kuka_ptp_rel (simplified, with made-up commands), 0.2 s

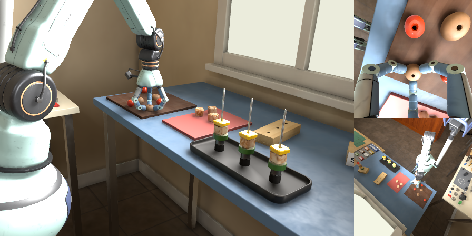R joints -32 20 108 -8 44 27, 374 243 14, -1 0 -100, 99 17 -1, 30, tips 0 -23 132, 20 11 132, -20 12 132. Torso joints 190. Base. Camera -32 -816 405, 41 84 -35, 90 -43 3

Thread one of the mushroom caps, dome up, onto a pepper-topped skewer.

PTP_REL {A1 0.70, A2 -3.35, A3 -0.41, A4 0.64, A5 3.63, A6 -1.50}
GRIP(15.7)
